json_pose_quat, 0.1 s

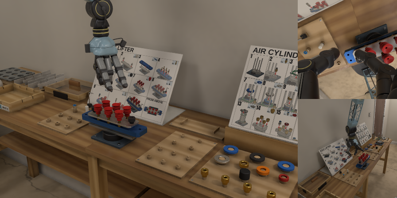R 692 100 965, -3 -5 -100, -47 -88 5, 32, tips 0 -29 176, 30 122 160, 0 26 178, -30 122 159. Base. Camera -279 -722 1381, 79 50 -36, 53 -85 -1
{"arm": {"position": [0.692, 0.100, 0.965], "rotation": [0.026, 0.969, -0.245, -0.008], "gripper": 0.032, "thumb": [0.000, -0.029, 0.176], "index": [0.030, 0.122, 0.160], "middle": [0.000, 0.026, 0.178], "ring": [-0.030, 0.122, 0.159]}, "base": [0.000, 0.000, 0.000]}

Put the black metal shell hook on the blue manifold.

{"arm": {"position": [0.701, 0.121, 0.962], "rotation": [0.025, 0.948, -0.316, -0.005], "gripper": 0.031, "index": [0.030, 0.125, 0.156], "ring": [-0.030, 0.126, 0.156]}}
